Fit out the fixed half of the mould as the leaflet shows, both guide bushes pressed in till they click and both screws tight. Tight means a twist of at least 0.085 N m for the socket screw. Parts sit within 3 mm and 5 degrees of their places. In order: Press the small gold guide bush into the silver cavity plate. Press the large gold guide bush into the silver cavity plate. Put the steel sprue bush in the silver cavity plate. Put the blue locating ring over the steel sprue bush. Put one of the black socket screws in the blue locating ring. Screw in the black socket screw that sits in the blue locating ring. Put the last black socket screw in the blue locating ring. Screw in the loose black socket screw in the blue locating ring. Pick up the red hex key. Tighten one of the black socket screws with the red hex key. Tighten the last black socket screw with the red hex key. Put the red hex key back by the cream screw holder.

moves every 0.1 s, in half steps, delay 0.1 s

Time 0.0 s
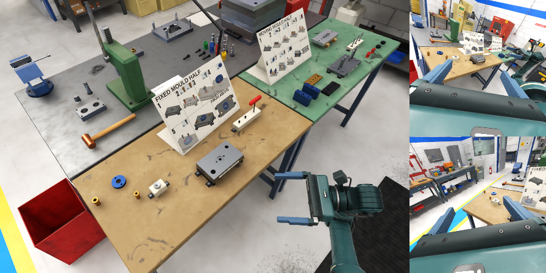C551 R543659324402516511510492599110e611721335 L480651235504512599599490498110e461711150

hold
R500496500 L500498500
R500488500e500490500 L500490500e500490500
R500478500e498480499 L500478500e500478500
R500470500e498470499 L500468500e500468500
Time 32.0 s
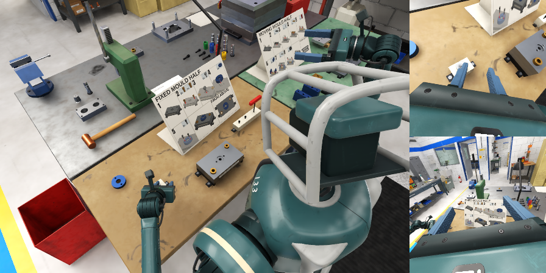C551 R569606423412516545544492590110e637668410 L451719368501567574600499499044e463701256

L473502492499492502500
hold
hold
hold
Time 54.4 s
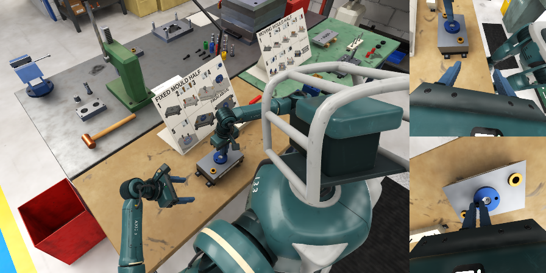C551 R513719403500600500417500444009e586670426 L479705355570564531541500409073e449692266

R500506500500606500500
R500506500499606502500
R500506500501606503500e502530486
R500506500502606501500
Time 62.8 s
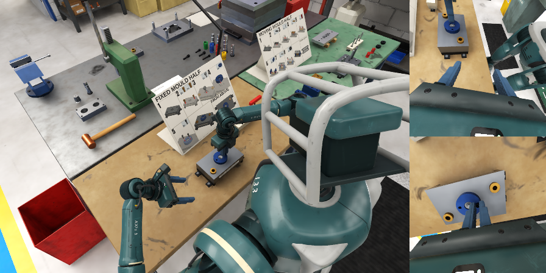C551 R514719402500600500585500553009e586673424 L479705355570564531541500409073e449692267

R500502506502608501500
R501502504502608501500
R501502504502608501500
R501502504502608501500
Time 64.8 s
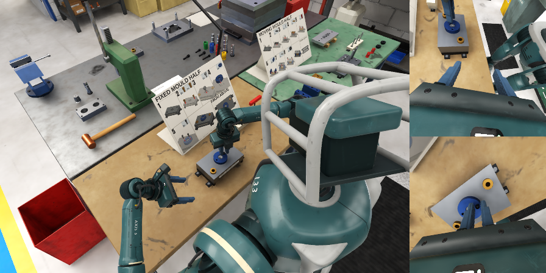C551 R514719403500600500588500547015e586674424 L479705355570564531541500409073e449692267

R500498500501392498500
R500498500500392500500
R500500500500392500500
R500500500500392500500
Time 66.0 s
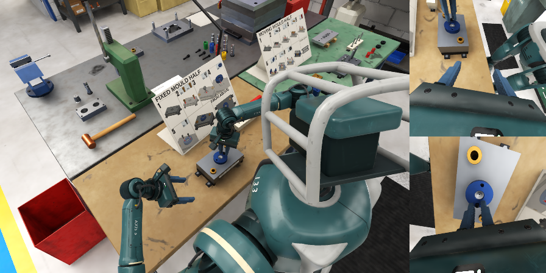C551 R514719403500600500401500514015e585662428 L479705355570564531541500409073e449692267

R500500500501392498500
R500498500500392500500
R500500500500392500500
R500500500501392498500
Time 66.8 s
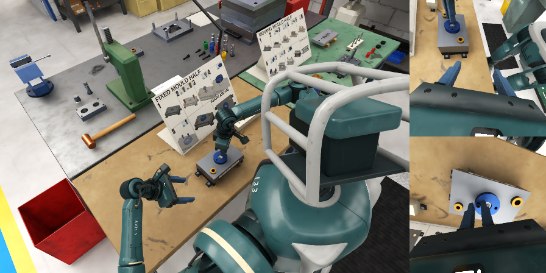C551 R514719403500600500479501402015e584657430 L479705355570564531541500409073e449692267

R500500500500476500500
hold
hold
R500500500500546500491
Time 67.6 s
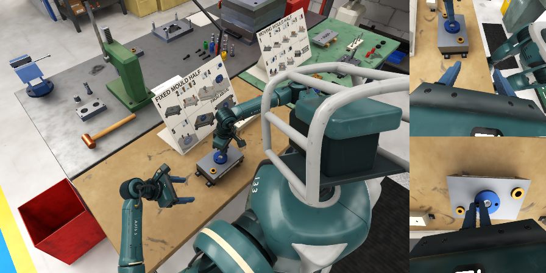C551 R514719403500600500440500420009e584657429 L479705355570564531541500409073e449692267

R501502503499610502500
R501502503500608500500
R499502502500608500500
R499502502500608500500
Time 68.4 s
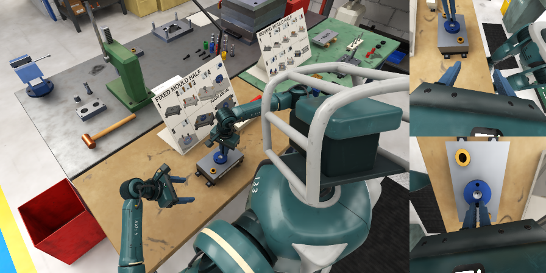C551 R514719403500600500429500570008e585664428 L479705355570564531541500409073e449692267

R499502502499608502500
R499502502502608501500
R497502503502608501500
R499502504502608501500
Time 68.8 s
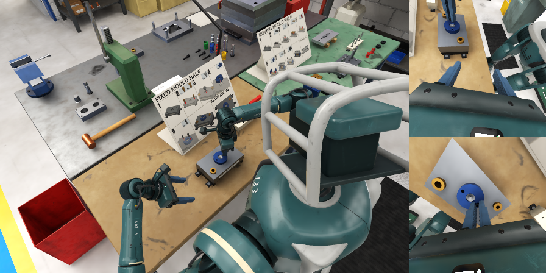C551 R514719403501600500501500600008e586668426 L479705355570564531541500409073e449692267

R499502504501608503500
R499502504501608503500
R499502504502608501500
R498502506502608501500
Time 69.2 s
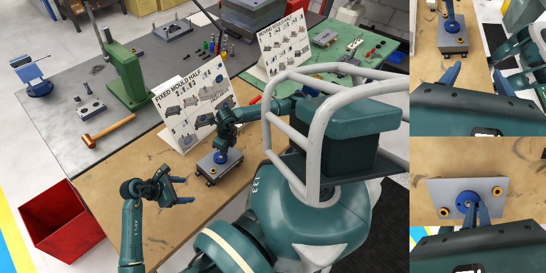C551 R514719402500600500572500569008e586672425 L479705355570564531541500409073e449692267

R498502506502608501500
R498502506502608501500e500516492
R500502506502608501500
R500502506502608501500
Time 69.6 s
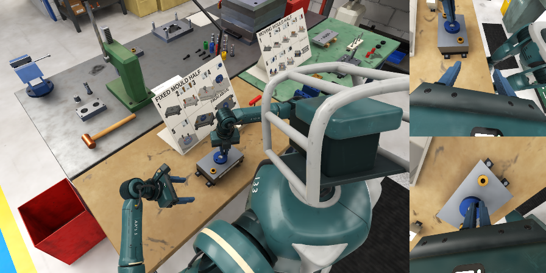C551 R514719402500600500600500506008e586675423 L479705355570564531541500409073e449692267

R500502506502608501500
R501502504502608501500
R501502504502602501500
R503502505502564501500
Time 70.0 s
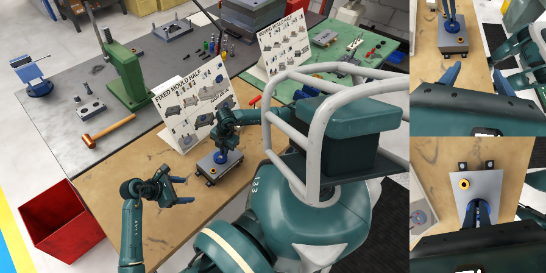C551 R513719402500600499574500433008e585680421 L479705355570564531541500409073e449692266

R503502505502524501500
hold
hold
R503502505501454498507
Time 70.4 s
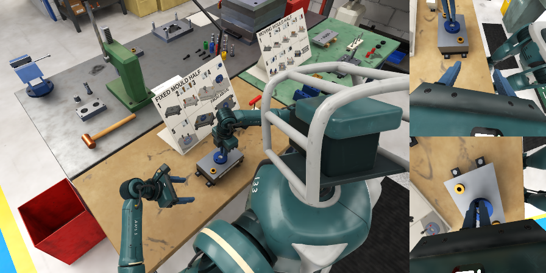C551 R513719403500600500560500420008e586682419 L479705355570564531541500409073e449692266

R503502505501410498500
R503502505503392499500
R500502500501390498500
R498500499500390500500
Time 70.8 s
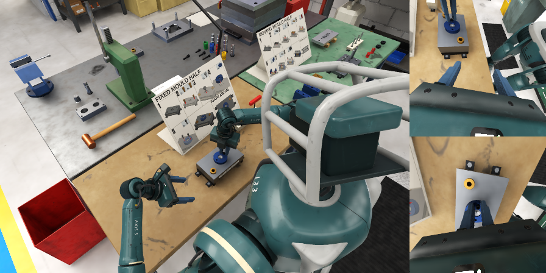C551 R514720403500600500595500470015e586678422 L479705355570564531541500409073e449692267

R498498499500392500500
R500498500500392500500
R501500498500392500500
R500500500501392498500
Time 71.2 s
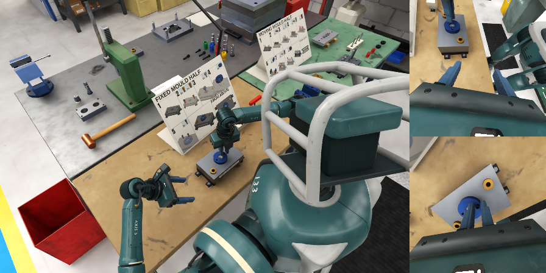C551 R514720403500600500588500548015e586674424 L479705355570564531541500409073e449692267

R500500500501392498500
R500500500500392500500
R500500500500392500500
R500498500501392498500
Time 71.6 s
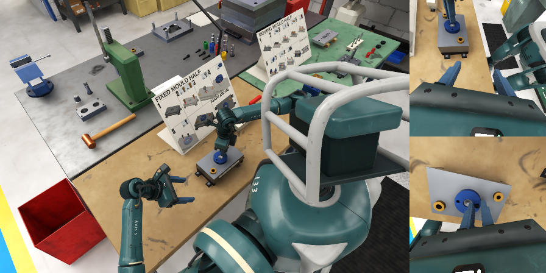C551 R514720403500600500527500596015e586670426 L479705355570564531541500409073e449692267

R500500500499392497500
R500500500498392499500
R500500500500392500500
R500500500500392500500
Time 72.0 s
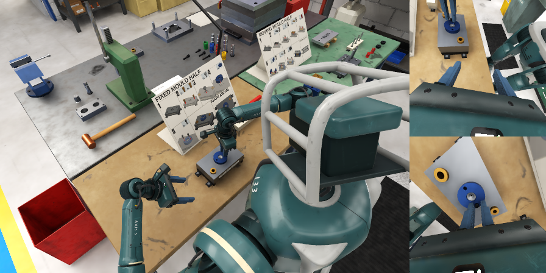C551 R514720403500600500450500586015e586666427 L479705355570564531541500409073e449692267

R500500500501392498500
R500500500501392498500
R498500499500392500500
R500500500500392500500
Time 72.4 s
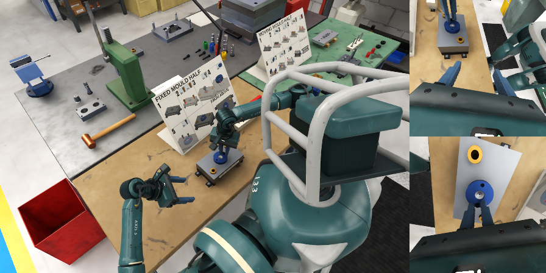C551 R514720403500600500401500514015e585662428 L479705355570564531541500409073e449692267

R500500500501392498500
R500498500501392498500
R500500500499392497500
R499500502500392500500
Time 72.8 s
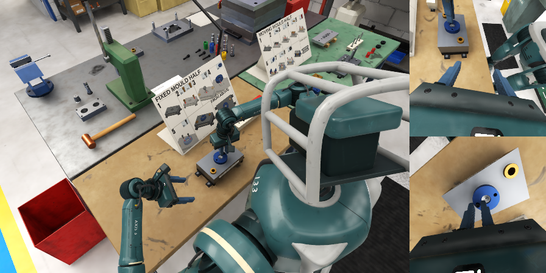C551 R514720403501600500421501438015e585659429 L479705355570564531541500409073e449692267

R500500500500392500500
R500500500501392498500
R500500500501400498500
R500500500500438500500
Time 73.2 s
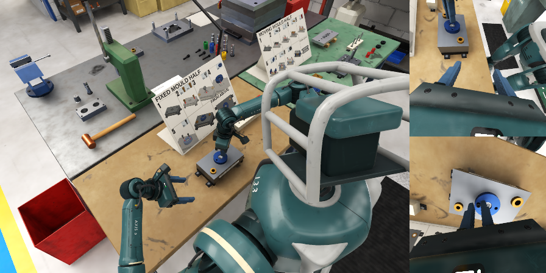C551 R514720403501600500479500402015e584657430 L479705355570564531541500409073e449692267

R500500500500478500500
R500500500500496500500
hold
hold
R500500500500546500491
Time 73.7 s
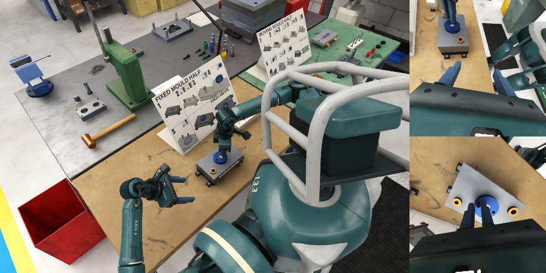C551 R514720403500600500498500400015e584656430 L479705355570564531541500409073e449692267

R500500500500590500500e500502500
R500500500500606500500
R499500504499608502500
R499500504499610502500
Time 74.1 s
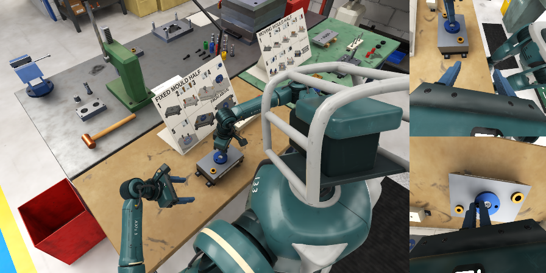C551 R514720403501600500441500420009e584658429 L479705355570564531541500409073e449692267

R499500502502610501497
R499500502502608501500
R499500502499608502500
R499500504499608502500
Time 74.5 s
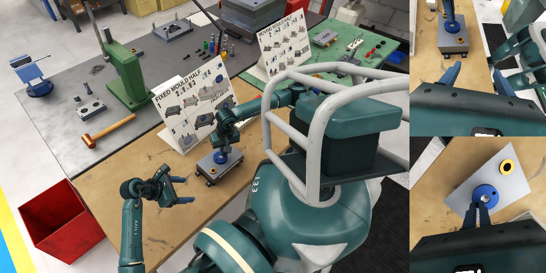C551 R514720403500600500401500487009e585661429 L479705355570564531541500409073e449692267

R499500504500608500500
R499500504502608501500
R499500504502608501500
R499500504501608503500
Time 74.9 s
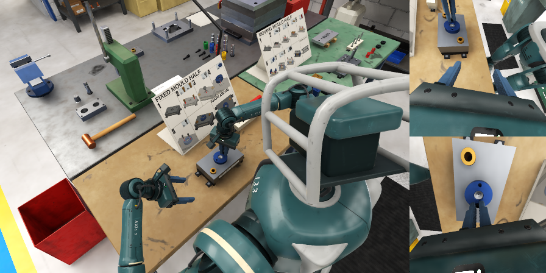C551 R514720403501600500422501562009e585664428 L479705355570564531541500409073e449692267

R499500504501610503500
R499500504502608501500
R499500504502608501500
R499500504502608501500
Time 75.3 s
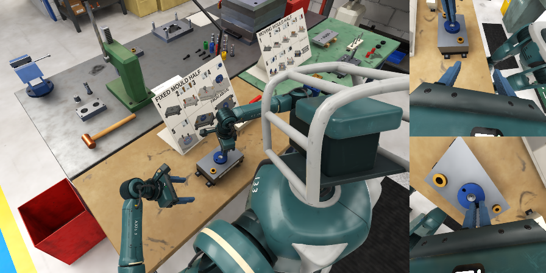C551 R514720403500600499480501598009e586667427 L479705355570564531541500409073e449692267

R499500504501608503500
R499500504501608503500
R499500504502608501500
R499500504502608501500e499510496
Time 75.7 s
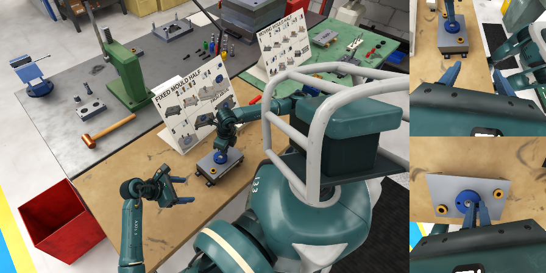C551 R514720403500600500557500582009e586671425 L479705355570564531541500409073e449692267

R501502504502608501500
R501502504502608501500
R501502504500608500500
R501502504502608501500
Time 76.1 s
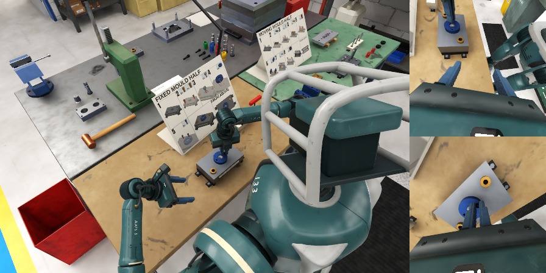C551 R514720403500600500599500517009e586674424 L479705355570564531541500409073e449692266

R501502504502608501500
R501502504502610501500
R501502504502602501500
R501502504502564501500
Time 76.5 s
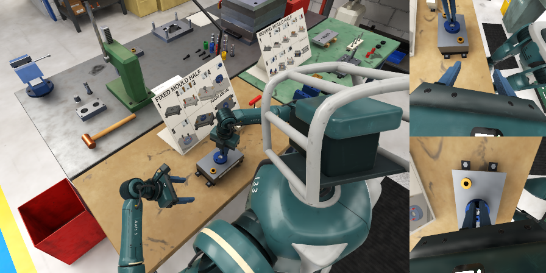C551 R514720403500600500581500441009e586679421 L479705355570564531541500409073e449692267

R501502504500524500500
hold
hold
R501502504503454499507
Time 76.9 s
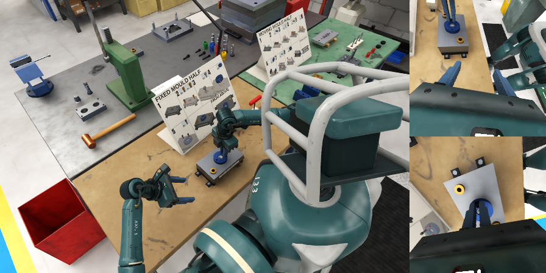C551 R514720403500600499560499420009e586681420 L479705355570564531541500409073e449692267

R501502504503410499500
R501502504500392500500
R500500500500390500500
R501498498501390498500
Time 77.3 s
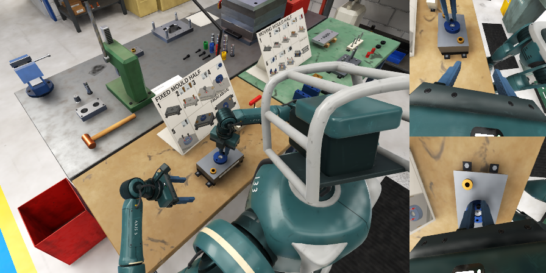C551 R514720403500600500595500470016e586676423 L479705355570564531541500409073e449692267

R501498498501392498500
R500500500500392500500
R500500500498392499500
R500500500500392500500
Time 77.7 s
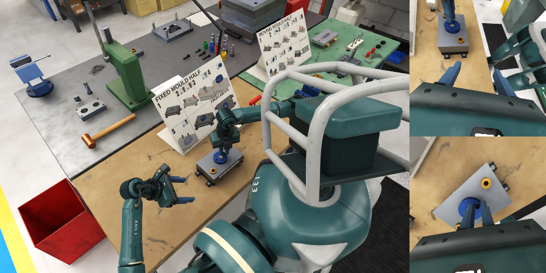C551 R514720403500600500592500539016e586673424 L479705355570564531541500409073e449692267

R500500500500392500500
R500500500501392498500
R499500502501392498500
R498500499500392500500
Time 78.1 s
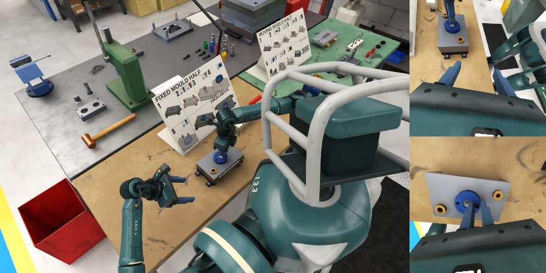C551 R514720403500600500527499596016e586668426 L479705355570564531541500409073e449692267

R498498499500392500500
R500500500501392498500
R500500500499392497500
R500500500498392499500
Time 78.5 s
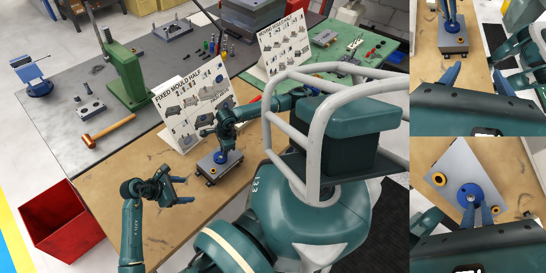C551 R514720403500600500449500586016e585665428 L479705355570564531541500409073e449692267

R500500500500392500500
R500500500500392500500
R500498500501392498500
R500500500501392498500
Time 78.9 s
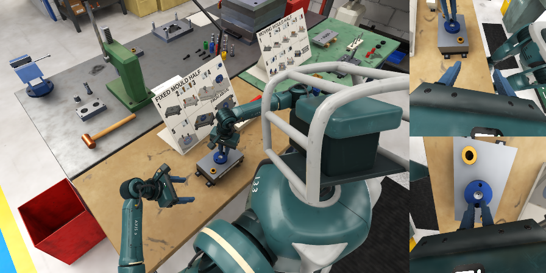C551 R514720403500600500406500533016e585662428 L479705355570564531541500409073e449692267

R500500500500392500500
R500500500500394500500
R500500500501392498500
R500500500501392498500
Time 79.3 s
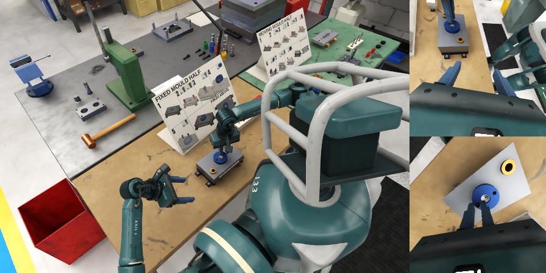C551 R514720403500600500415500447016e585659429 L479705355570564531541500409073e449692267

R500500500501392498500
R500498500500392500500
R500500500500400500500
R500500500500436500500
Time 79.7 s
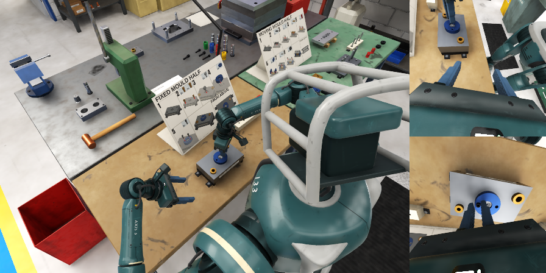C551 R514720403500600500479500402016e584656430 L479705355570564531541500409073e449692267

hold
hold
hold
R500500500500544500491
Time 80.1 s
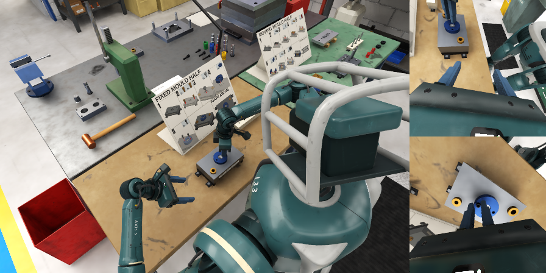C551 R514720403500600500498500400016e584656430 L479705355570564531541500409073e449692267

R500500500500590500500
R499500502500608500500e503508499
R501502504500608500500
R499502502500608500500
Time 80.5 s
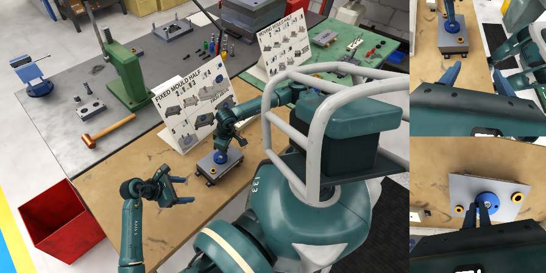C551 R514720403500600500440500420008e584658429 L479705355570564531541500409073e449692266

R499502502500608500497
R499502502501608503500
R499502502501608503500
R499502502499608502500
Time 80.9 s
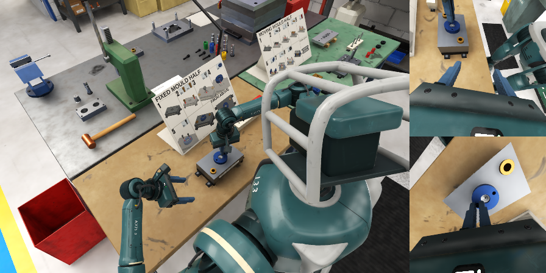C551 R514720403500600500403500477008e585660429 L479705355570564531541500409073e449692266

R499502502500608500500
R499502502500608500500
R499502502499608502500e503512497
R499502504501608503500
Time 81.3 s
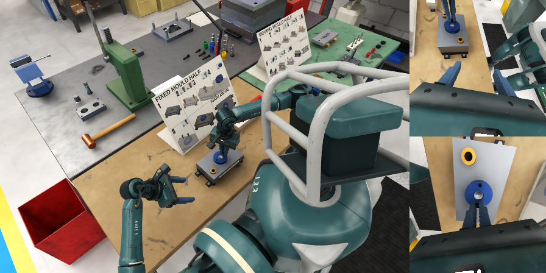C551 R514720403501600500416501554008e585664428 L479705355570564531541500409073e449692266

R499502504502608501500
R499502504502608501500
R499502504501608503500
R499502504501608503500
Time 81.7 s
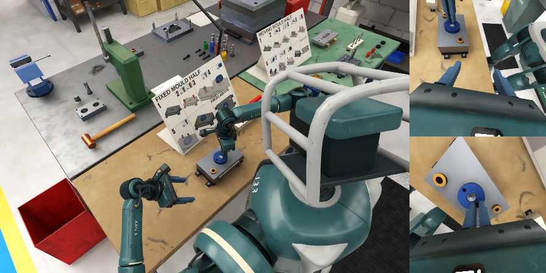C551 R514720403501600500480500598008e586667427 L479705355570564531541500409073e449692267

R499502504500608500500
R499502504500608500500
R499502504502610501500
R499502504502608501500
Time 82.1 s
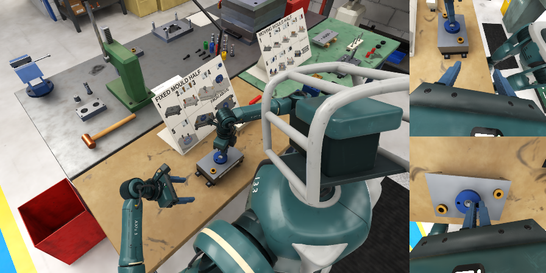C551 R514720403500600499556500583008e586671425 L479705355570564531541500409073e449692267

R499502504502608501500
R501502504502608501500
R501502504502608501500e502514492
R501502504502608501500
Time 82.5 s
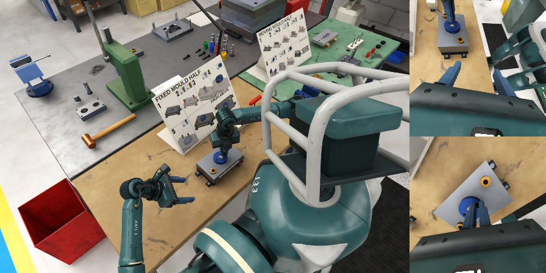C551 R514720403500600499599500517008e586675423 L479705355570564531541500409073e449692267

R501502504502608501500
R501502504502608501500
R501502504502602501500
R501502504502564501500
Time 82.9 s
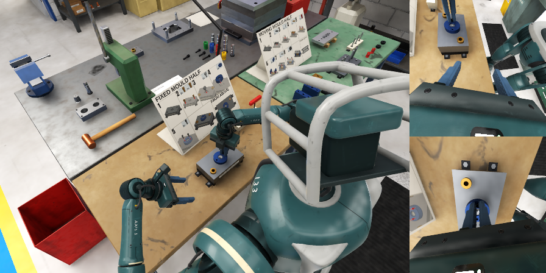C551 R514720403500600500581500441008e586679421 L479705355570564531541500409073e449692266

R501502504502524501500
hold
hold
R501502504501454498507
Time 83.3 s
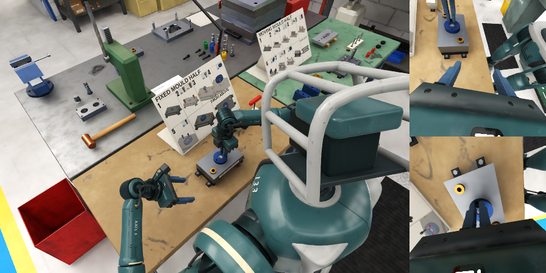C551 R514720403500600500561500420008e586681420 L479705355570564531541500409073e449692266

R501502504501410498500
R501502503500390500500
R501500498500390500500
R501500498501390498500
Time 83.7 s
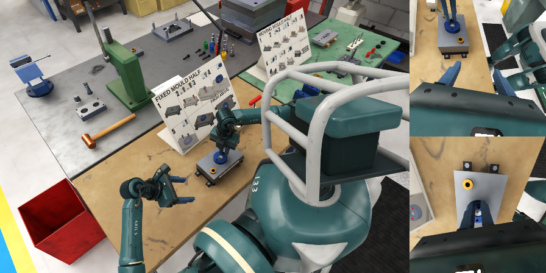C551 R514720403500600500596500471015e586676423 L479705355570564531541500409073e449692267

R500500500501390498500
R499500502500390500500
R500500500498392499500
R498498499500392500500
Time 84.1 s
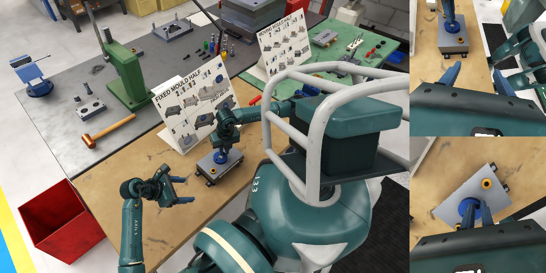C551 R514720403500600500591500541015e586673424 L479705355570564531541500409073e449692266

R500500500500390500500
R500500500501390498500
R500500500501392498500
R498500499498392499500
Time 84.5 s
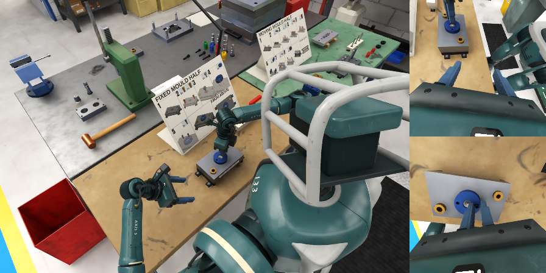C551 R514720403500600500533500594015e586669426 L479705355570564531541500409073e449692266

R500500500498390499500
R500500500500390500500
R501500498500390500500
R500500500501390498500
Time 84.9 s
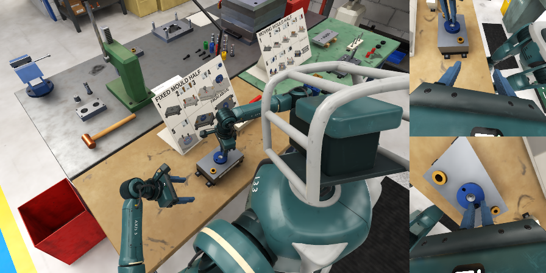C551 R514720403500600500455500589015e586665427 L479705355570564531541500409073e449692266

R499498502501392498500
R500500500500392500500
R500500500500390500500
R500500500501390498500
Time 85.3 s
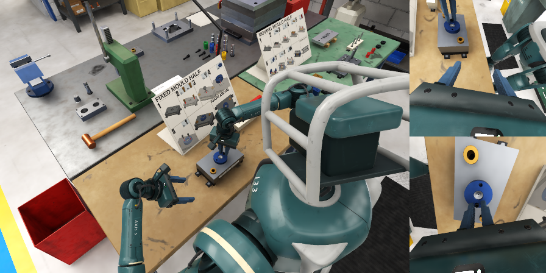C551 R514720403500600500402500519015e585661428 L479705355570564531541500409073e449692266

R500498500501392498500
R500500500500392500500
R500500500500390500500
R500500500501390498500
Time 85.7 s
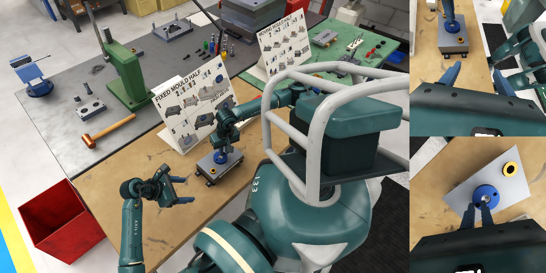C551 R514720403500600500413500451015e585659429 L479705355570564531541500409073e449692266

R500500500501392498500
R500500500501392498500
R500500500501398498500
R500500500500434500500
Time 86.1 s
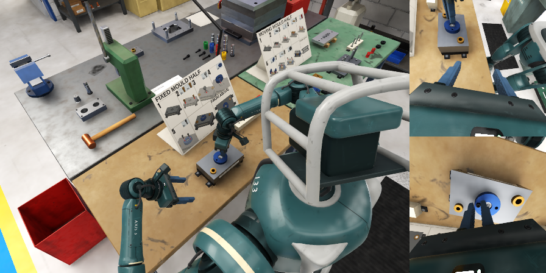C551 R514720403500600501485501401015e584656430 L479705355570564531541500409073e449692266

hold
hold
hold
R500500500500544500491
